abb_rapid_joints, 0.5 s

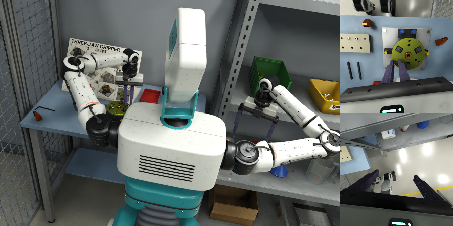R joints 107 72 -83 121 -73 108 -109, 349 -320 182, 0 0 -100, -34 -94 0, 128. L joints 110 42 -112 83 -74 84 49, 529 268 102, 0 0 -100, -19 98 0, 16. Torso joints 344. Base. Camera -704 -26 969, 81 5 -58, 15 -98 12
T_ROB_R: MoveAbsJ [107.4,72.2,-82.8,120.6,-72.6,107.6,-108.9], vmax, fine, tool0;
T_ROB_R: g_MoveTo 128.0;
T_ROB_L: MoveAbsJ [110.3,42.2,-111.9,83.3,-74.0,84.0,48.5], vmax, fine, tool0;
T_ROB_L: g_MoveTo 15.5;
Set_torso [344.2];
Set_base [0.0,0.0,0.0];

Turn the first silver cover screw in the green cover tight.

T_ROB_L: MoveAbsJ [110.9,42.1,-112.8,83.5,-73.6,83.5,71.7], vmax, fine, tool0;
T_ROB_L: g_MoveTo 0.0;
